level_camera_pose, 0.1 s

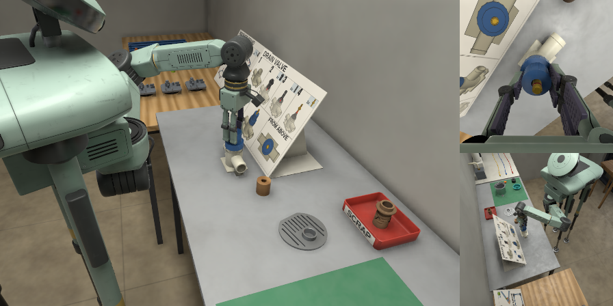R 24 494 830, 0 100 0, -54 0 -84, 40. Base. Camera 611, 1 56 83, 100 -2 0
R506623457500600500446500416040 B500500500

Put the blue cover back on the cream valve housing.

R506624457500600500412500452029
